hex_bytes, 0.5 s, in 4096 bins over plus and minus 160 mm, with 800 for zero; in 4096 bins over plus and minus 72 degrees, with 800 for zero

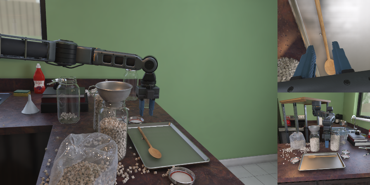R 54 340 920, 0 100 -1, 97 0 25, 34. Camera 472, 2 26 97, 100 -6 0

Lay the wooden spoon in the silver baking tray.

done
